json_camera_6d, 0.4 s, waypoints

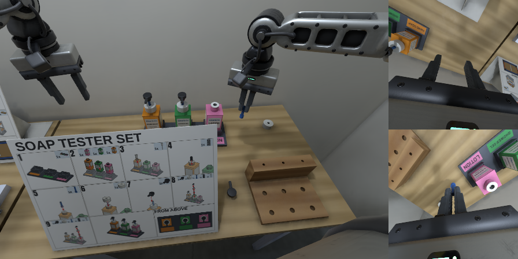R 147 -67 516, 0 66 75, -91 -30 27, 7. L -313 -85 456, 0 66 75, -96 21 -19, 50. Base. Head -17 49. Camera 539, 0 -66 -75
{"right": {"position": [0.147, -0.067, 0.516], "rotation": [-0.407, 0.683, -0.606, -0.913, -0.305, 0.271], "gripper": 0.007}, "left": {"position": [-0.313, -0.085, 0.456], "rotation": [0.280, 0.722, -0.632, -0.960, 0.210, -0.186], "gripper": 0.050}, "base": [0.000, 0.000, 0.000], "head": [-0.301, 0.850]}

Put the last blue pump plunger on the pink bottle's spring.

{"right": {"position": [0.086, -0.120, 0.542], "rotation": [-0.399, 0.686, -0.608, -0.917, -0.298, 0.265], "gripper": 0.000}, "left": {"position": [-0.313, -0.085, 0.456], "rotation": [0.280, 0.722, -0.633, -0.960, 0.211, -0.185], "gripper": 0.050}, "base": [0.000, 0.000, 0.000], "head": [-0.300, 0.850]}
